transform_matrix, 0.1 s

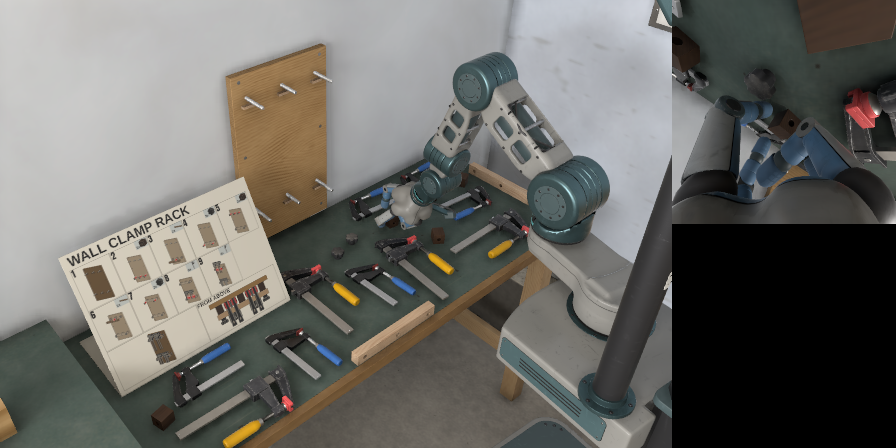R 692 -1 24, 60 -1 -80, 1 100 0, 49, tips 0 -34 158, -23 0 98, 0 34 158, -41 0 157. Base. Camera -412 940 1119, 65 -45 -61, -57 -82 0
matrix: -0.800 0.011 0.600 0.692 0.009 1.000 -0.006 -0.001 -0.600 0.000 -0.800 0.024; gripper: 0.049; thumb: 0.000 -0.034 0.158; index: -0.023 0.000 0.098; middle: 0.000 0.034 0.158; ring: -0.041 0.000 0.157
base: 0.000 0.000 0.000

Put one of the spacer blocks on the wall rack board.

gripper: 0.044; thumb: 0.000 -0.031 0.159; middle: 0.000 0.032 0.159; ring: -0.041 0.000 0.158
